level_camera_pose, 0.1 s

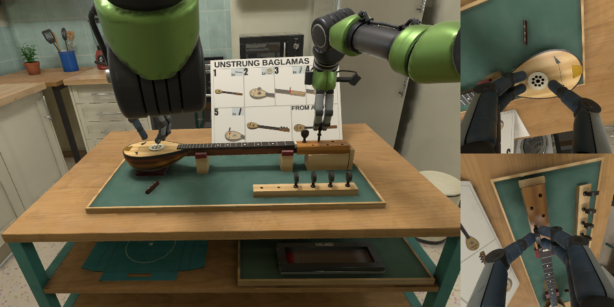R 223 275 722, -2 99 -10, -12 -10 -99, 3, tips 0 -10 144, 12 10 146, -12 11 146. L -219 284 710, 0 100 0, -92 0 39, 34, tips 0 26 145, 12 -25 146, -12 -25 147. Base. Camera 1289, -2 44 90, 100 5 0
R556569430498599490488490401003t500500500i500500500m500500500 L445571428500600500408500539034t500500500i500500500m500500500 B500500500

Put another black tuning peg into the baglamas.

R556569431498599490487490401000t500505498i500495498m500494498
